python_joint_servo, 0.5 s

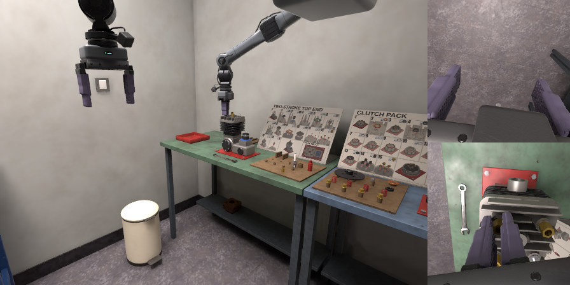R joints 73 18 -108 35 -63 9 -82, 613 -292 231, 0 0 -100, 23 -97 0, 12. L joints 8 84 -22 117 -80 -11 118, 325 458 361, 0 0 -100, 0 -100 0, 94. Torso joints 699. Base. Camera -265 686 403, 68 -68 -25, -71 -70 -1
right.servo_j([1.278, 0.322, -1.882, 0.611, -1.106, 0.154, -1.437])
right.gripper.move(0.012)
left.servo_j([0.143, 1.470, -0.386, 2.044, -1.399, -0.199, 2.053])
left.gripper.move(0.094)
torso.move(0.699)
base.move(0.000, 0.000, 0.000)

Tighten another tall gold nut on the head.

right.servo_j([1.199, 0.297, -1.572, 0.472, -1.209, -0.058, -0.551])
right.gripper.move(0.000)
